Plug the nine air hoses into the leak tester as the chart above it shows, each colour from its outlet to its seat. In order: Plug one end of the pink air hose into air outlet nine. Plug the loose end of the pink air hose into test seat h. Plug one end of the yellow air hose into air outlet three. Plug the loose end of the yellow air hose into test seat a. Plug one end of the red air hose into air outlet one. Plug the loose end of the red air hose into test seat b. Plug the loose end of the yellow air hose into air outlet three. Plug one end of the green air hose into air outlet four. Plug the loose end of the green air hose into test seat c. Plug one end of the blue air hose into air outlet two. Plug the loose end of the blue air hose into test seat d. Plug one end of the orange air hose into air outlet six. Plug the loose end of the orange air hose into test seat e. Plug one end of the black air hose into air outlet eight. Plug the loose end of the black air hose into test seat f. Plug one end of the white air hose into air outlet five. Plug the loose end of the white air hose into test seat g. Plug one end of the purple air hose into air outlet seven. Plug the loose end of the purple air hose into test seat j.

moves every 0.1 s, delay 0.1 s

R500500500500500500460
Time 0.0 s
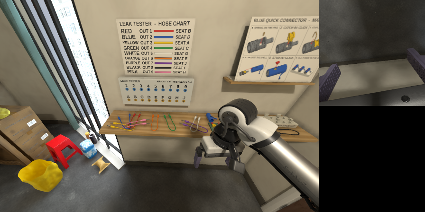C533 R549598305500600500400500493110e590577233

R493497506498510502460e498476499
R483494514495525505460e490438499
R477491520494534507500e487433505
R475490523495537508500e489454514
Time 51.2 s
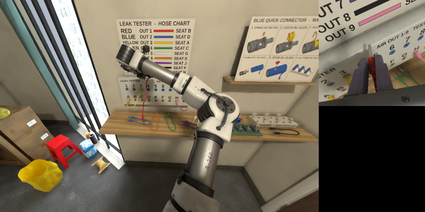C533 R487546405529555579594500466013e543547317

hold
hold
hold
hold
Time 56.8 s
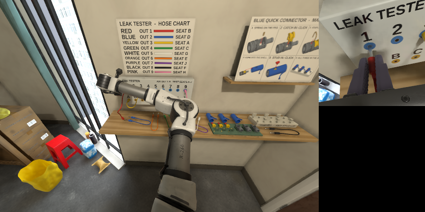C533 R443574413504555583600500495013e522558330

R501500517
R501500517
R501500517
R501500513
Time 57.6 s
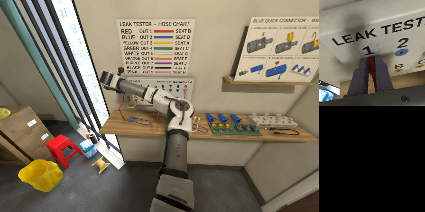C533 R443574420504557582600500495013e519559331

R501499500
hold
hold
R500499497
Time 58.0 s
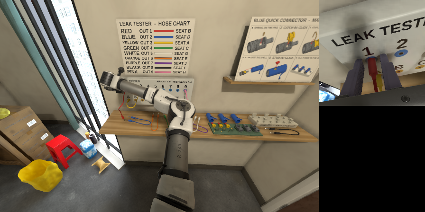C533 R443574419504555583600500495028e520559331

R503488480499501503500
R507479461497503507500
R516487450493506514500
R524503448489509521500
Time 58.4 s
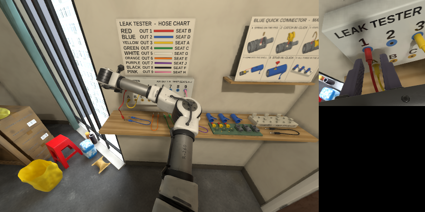C533 R445569411503557582600505493028e524557329

R527511449487511524500
R526513450487511525500e537530490
R522518455486512527500
R518524464485512528500
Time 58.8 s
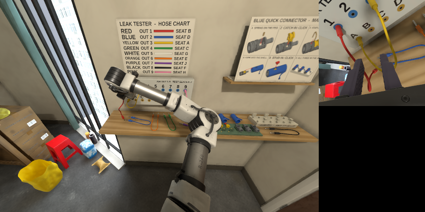C533 R457573386490571570588540473028e541565325

R512530473485512528500
R508534480485512528500
R503537487485512529500
R500538493485512529500
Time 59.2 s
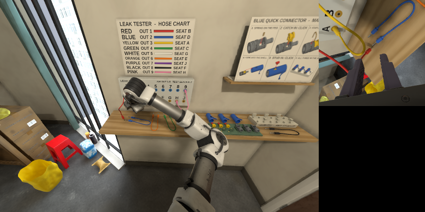C533 R462586375470576557558563448028e552586320

R499539497485512528500
R498540499486512528500
R496539502486512528500
R494538507486511527532
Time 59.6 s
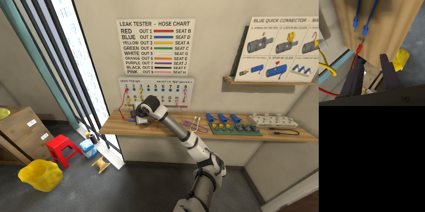C533 R461603374447570548518565426028e555613311

R487534517488511525500
R480529527490509521500
R475519533493506515500
R476510535496504509500
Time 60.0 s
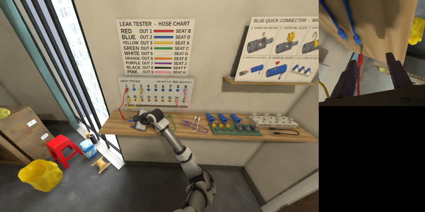C533 R454617383432557546486551415053e547635303

R480504528498502504500
R486501519499501502500
R493499510
hold
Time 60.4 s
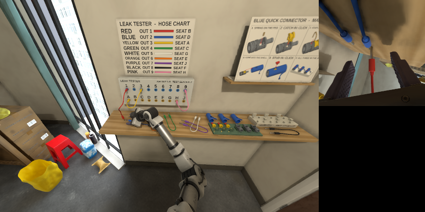C533 R447619394429554546480546414060e540634309

hold
R500499500
R499500501499500499476
R492499505493497493500
R485497509487493487500
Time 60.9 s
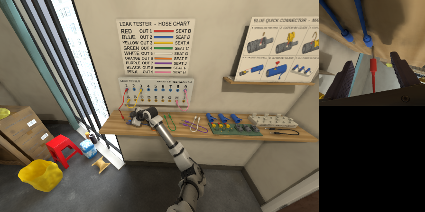C533 R446619394430554546480547414060e539634310

R481496509487493487500
R480498507490495490500
R480502505
R481503503499499499464
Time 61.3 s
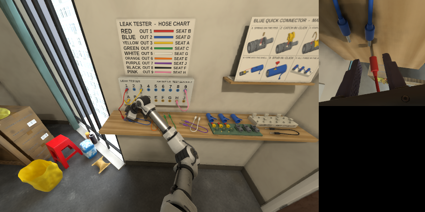C533 R439618397437573528495533406036e532617324

R489503502500500500500
R496501501
hold
R502499500502500500500
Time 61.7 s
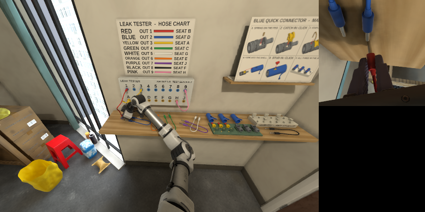C533 R433619398438574527496532405013e528615326

R511490500512500499500
R520481500524500499500
R525480501529500499500
R526483502530499499500
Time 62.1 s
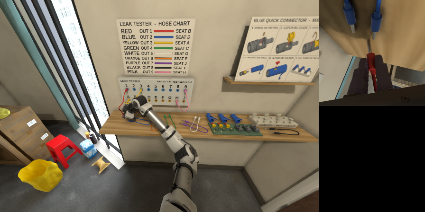C533 R438615398439568540497549413013e534618322

R525485503530499499500
R525485503530500499500
R521484504530500499500
R517479504533500500500
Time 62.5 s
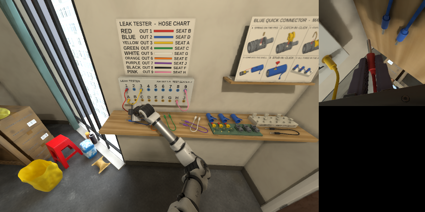C533 R449609400439546564499581441013e544627311

R512474502536500501500e504530473
R509470502537500502500e501529475
R508471504533501503500e497524480
R507483510521500502500e497512491
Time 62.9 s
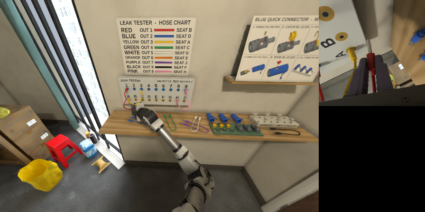C533 R453600404439517577502598480013e546634304

R501495512510500500500e498501501
Re499500501
R500499500
hold
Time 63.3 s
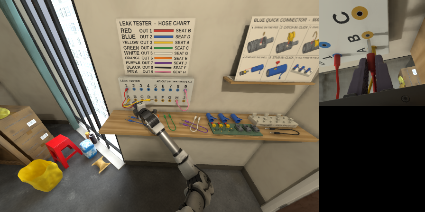C533 R454596408439500579500600500013e545637302

hold
hold
hold
R500500501500499500500
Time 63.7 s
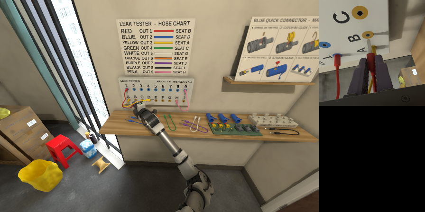C533 R454596408439500579500600500013e545637302

R500500501500498500500
R500500502501497500500
R501499505
R501499509
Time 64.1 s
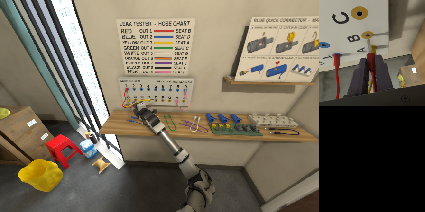C533 R454596408437500578500600500013e547635303

R501500511
R501500512
R501499515
R501499517
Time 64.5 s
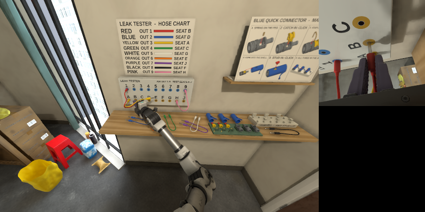C533 R455596413436499577500600501013e547632305

R501500517
R501499516e499490509
R501499512e499492506
Re498496504
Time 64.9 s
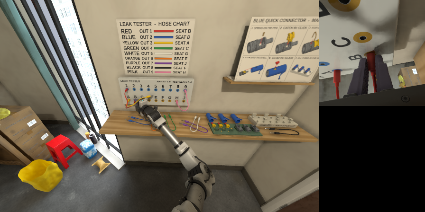C533 R455596418436499577500600501013e547628309

hold
hold
R500499504501502501514
R500499500
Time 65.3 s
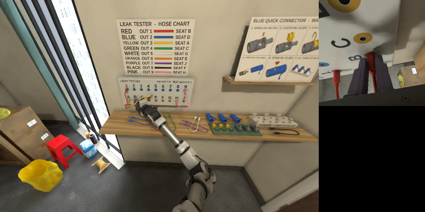C533 R455596418436500577500600500013e547628309

R500498499
hold
R500498500500500500500
R500501500
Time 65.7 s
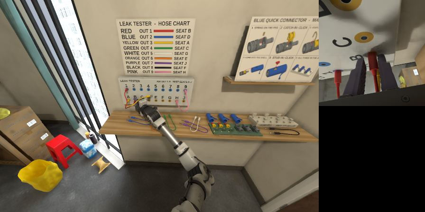C533 R455595418437499578499600501027e546630308

hold
R502500498
R508500490
R514502482e514506484
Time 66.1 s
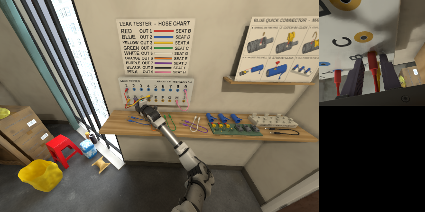C533 R455596417437499577499600501027e546630308

R515510482e515508481
R512519485e511510480
R512523487501499498500
R514522487501499495500
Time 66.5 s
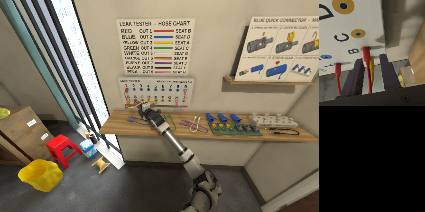C533 R461600410437499578499600501027e552634300

R518515483502499491500
R521508479503498487500
R523504476504497483500e540464482
R522503476505496479504
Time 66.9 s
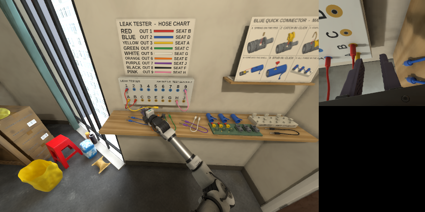C533 R469607403436504577512599505027e561632291

R516504479506496473500
R508505482507495469500e525446498
R501505485507495467500e518443505
R498505488508495467500e510447509
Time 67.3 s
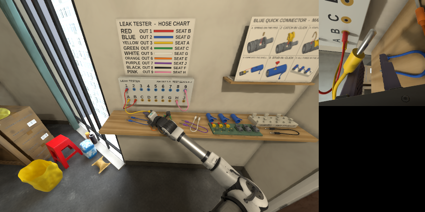C533 R476609394436522574548586516031e576611287

R497505490508495467500e503452512
R497506491507495467500e500451513
R497505490508495467500e496452514
R498504490508496468503e493453513
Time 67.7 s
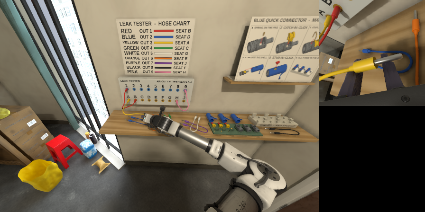C533 R475611389447542574581550529031e578589291

R498502491507496471503
R498502493505497476503
R499502496503498485503
R500501498502499492495
